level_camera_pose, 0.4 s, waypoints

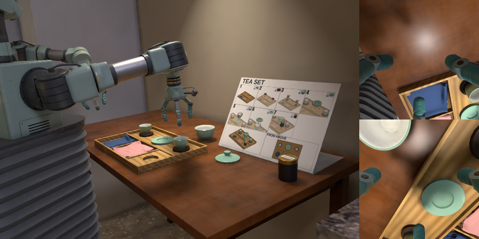R -30 336 1357, 4 100 4, -83 6 -56, 107, tips 0 -62 146, 53 31 147, -54 31 146. L -423 284 1532, 14 98 10, 64 -17 75, 75, tips 0 45 146, 39 -23 146, -39 -23 146. Base. Camera 442, -2 24 97, 100 7 0
R493584589504600504417506444107t500500500i500500500m500500500 L394571633514598510564483575075t500500500i500500500m500500500 B500500500

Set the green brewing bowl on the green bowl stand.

R519586590508599509456512411108 L394571633514598510564483575076m499500500
